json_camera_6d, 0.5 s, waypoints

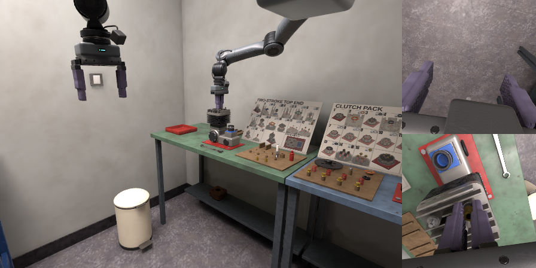R 108 -162 1270, 1 97 26, -85 15 -51, 12. L -258 -105 570, 1 97 25, 70 -19 68, 94. Base. Camera 403, -1 -97 -25
{"right": {"position": [0.108, -0.162, 1.270], "rotation": [0.526, 0.210, -0.824, -0.851, 0.146, -0.505], "gripper": 0.012}, "left": {"position": [-0.258, -0.105, 0.570], "rotation": [-0.710, -0.172, 0.683, 0.704, -0.188, 0.685], "gripper": 0.094}, "base": [0.000, 0.000, 0.000]}

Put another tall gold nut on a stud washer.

{"right": {"position": [0.108, -0.162, 1.270], "rotation": [0.873, 0.117, -0.474, -0.488, 0.223, -0.844], "gripper": 0.027}, "left": {"position": [-0.258, -0.105, 0.570], "rotation": [-0.710, -0.172, 0.683, 0.704, -0.188, 0.685], "gripper": 0.094}, "base": [0.000, 0.000, 0.000]}
